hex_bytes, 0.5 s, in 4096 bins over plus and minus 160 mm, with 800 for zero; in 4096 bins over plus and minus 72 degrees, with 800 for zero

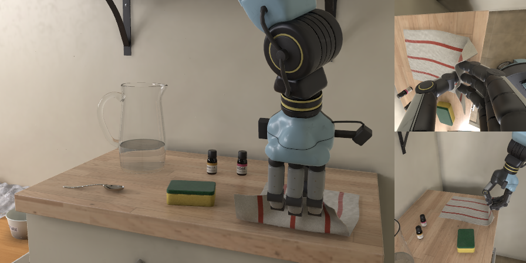R 176 270 711, 11 94 32, -32 33 -89, 0, tips 0 -11 174, 30 4 174, 0 11 173, -30 4 174. Camera 327, 0 21 98, 100 -1 0

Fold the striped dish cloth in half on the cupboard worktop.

8055C28B15CE80A801FFF800800800800800800800800800800800800
